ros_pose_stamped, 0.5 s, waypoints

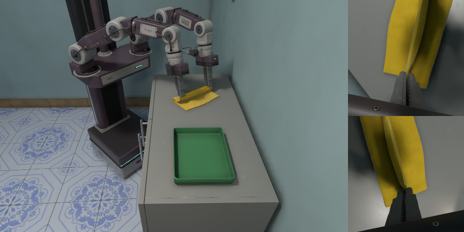R 602 -15 850, 28 -5 -96, 94 -17 29, 4. L 633 153 844, 27 -6 -96, -94 18 -27, 4. Camera 1194 -671 1421, -55 56 -62, 72 70 0
right_pose: {position: {x: 0.6021, y: -0.0151, z: 0.8503}, orientation: {x: 0.760, y: 0.633, z: 0.094, w: 0.111}}
right_gripper: {position: 0.0038}
left_pose: {position: {x: 0.6326, y: 0.1528, z: 0.8443}, orientation: {x: -0.632, y: 0.763, z: -0.109, w: 0.086}}
left_gripper: {position: 0.0041}

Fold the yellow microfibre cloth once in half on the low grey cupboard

right_pose: {position: {x: 0.6187, y: -0.0201, z: 0.8363}, orientation: {x: 0.757, y: 0.630, z: 0.112, w: 0.134}}
right_gripper: {position: 0.0238}
left_pose: {position: {x: 0.6494, y: 0.1478, z: 0.8297}, orientation: {x: -0.629, y: 0.759, z: -0.129, w: 0.107}}
left_gripper: {position: 0.0241}
